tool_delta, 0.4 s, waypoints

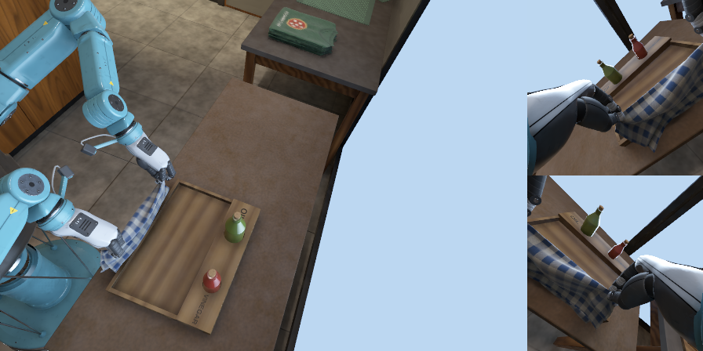R -246 688 242, 3 100 -2, 94 -4 -33, 0, tips 13 45 122, 17 56 125, 3 53 123. L -180 693 437, 3 100 -2, -94 4 33, 0, tips 14 -52 120, 21 -46 122, 3 -52 123. Base. Camera 827, 13 82 56, 99 -15 0

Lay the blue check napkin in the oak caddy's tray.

R501613580474500500500t505522489i503483492m501495497 L500389574526500500500t504484491i498509496m501506497
